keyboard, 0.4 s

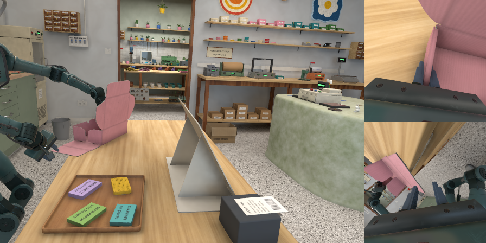R -513 431 1050, 3 65 76, -43 70 -57, 37. L -350 415 1458, 52 84 -17, -32 0 -95, 9. Base. Camera 1244, 1 24 97, 100 -5 0

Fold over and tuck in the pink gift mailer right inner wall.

R> d5 f33 w27 i1 z25 L> x4
